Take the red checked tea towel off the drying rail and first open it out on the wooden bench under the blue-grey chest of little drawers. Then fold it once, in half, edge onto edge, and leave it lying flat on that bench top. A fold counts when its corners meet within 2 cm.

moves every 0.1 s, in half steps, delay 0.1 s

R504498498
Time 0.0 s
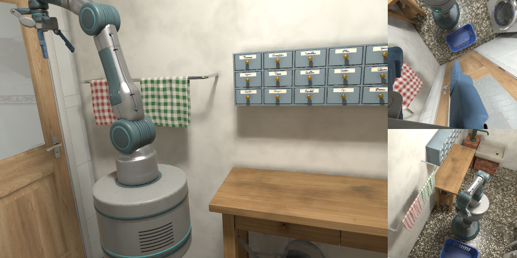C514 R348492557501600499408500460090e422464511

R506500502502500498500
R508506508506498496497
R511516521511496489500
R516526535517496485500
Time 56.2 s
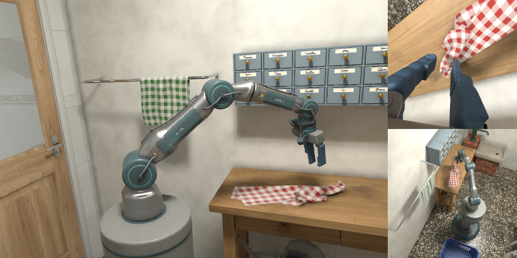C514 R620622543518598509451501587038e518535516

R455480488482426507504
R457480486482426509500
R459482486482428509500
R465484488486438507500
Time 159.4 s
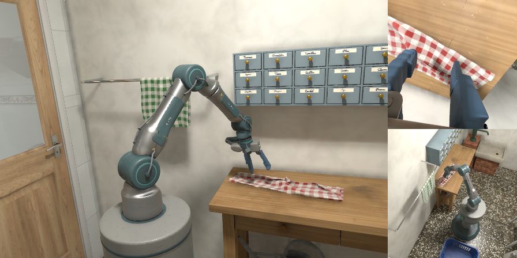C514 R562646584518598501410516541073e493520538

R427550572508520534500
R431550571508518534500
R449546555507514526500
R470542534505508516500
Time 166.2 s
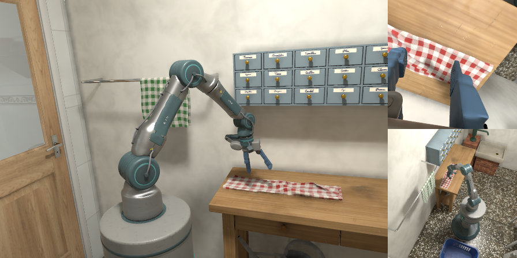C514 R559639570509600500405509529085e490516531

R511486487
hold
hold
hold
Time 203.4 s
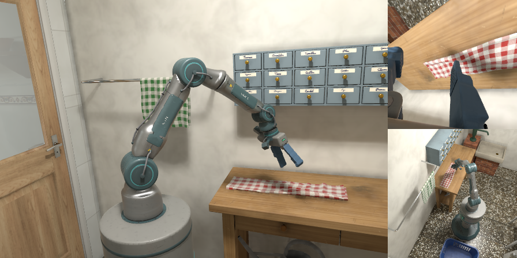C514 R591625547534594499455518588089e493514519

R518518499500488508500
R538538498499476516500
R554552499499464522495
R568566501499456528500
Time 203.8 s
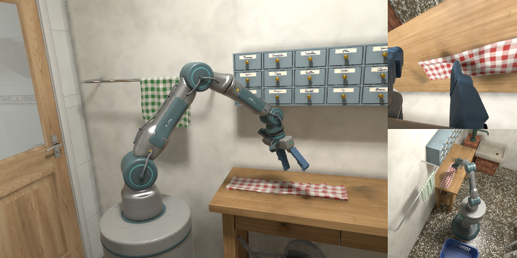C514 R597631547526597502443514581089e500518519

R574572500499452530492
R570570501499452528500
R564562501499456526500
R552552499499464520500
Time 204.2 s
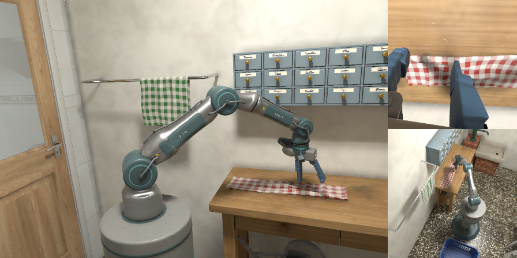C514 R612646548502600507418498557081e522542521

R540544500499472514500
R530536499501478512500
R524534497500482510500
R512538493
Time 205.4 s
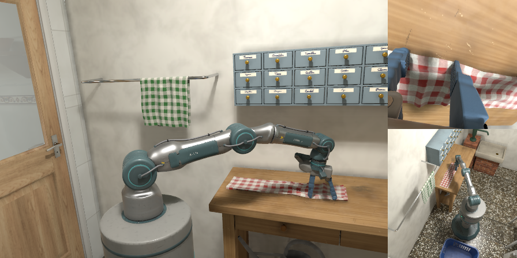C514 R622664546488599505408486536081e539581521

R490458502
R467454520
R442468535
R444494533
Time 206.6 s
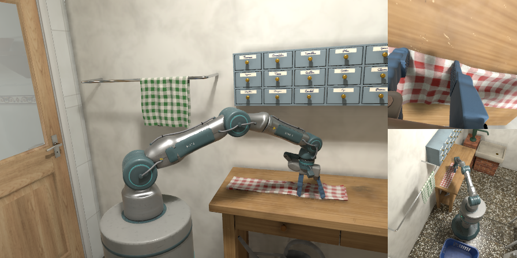C514 R611664551488599505408487536081e533564524

R496464498
R484434495500512490500
R470412491501524480504
R455398490503534470500
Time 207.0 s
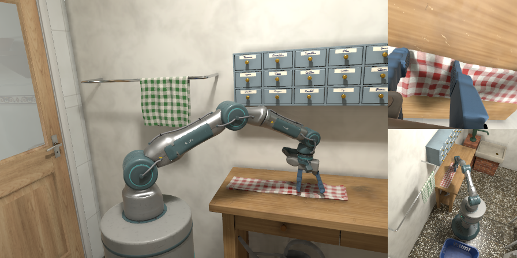C514 R609656550492600506410491542081e531557523

R447398489502542466507
R445400487500544464500
R447406487500542466500
R457428490501532474500
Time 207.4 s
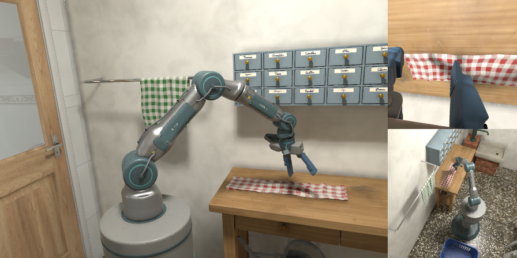C514 R599635548520598505426511567089e510527520

R472450493501522482500
R488476497
R496490496500504498500
hold
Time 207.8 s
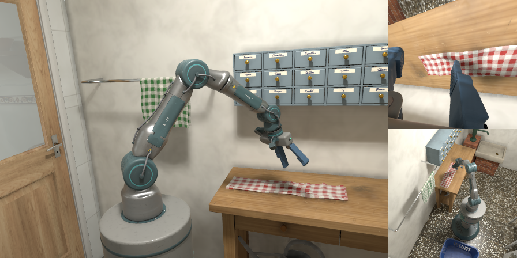C514 R594626546531595502438519576089e496515518

hold
hold
hold
hold
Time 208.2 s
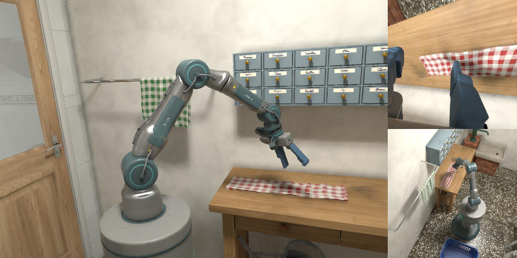C514 R594626546531595502438519576089e496515518

hold
hold
hold
hold
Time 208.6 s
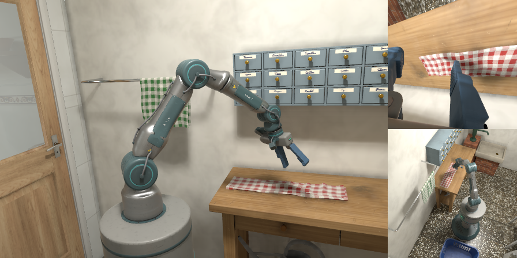C514 R594626546531595502438519576089e496515518

done
